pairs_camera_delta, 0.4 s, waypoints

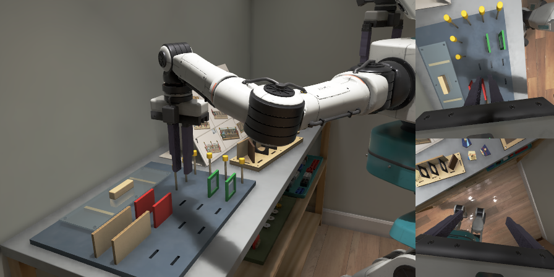R 557 -243 1204, 2 94 34, 88 -18 45, 128. L -61 68 881, 3 94 34, 87 14 -47, 20. Base. Camera 483, -2 -94 -34

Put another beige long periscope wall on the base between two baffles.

R: position x=+0 y=+0 z=+0 | L: position x=-86 y=+52 z=-131 rotation rx=-0.1 ry=-2.7 rz=-0.3 grip=+3 | base forward=+0 left=+0 turn_left=+0.0
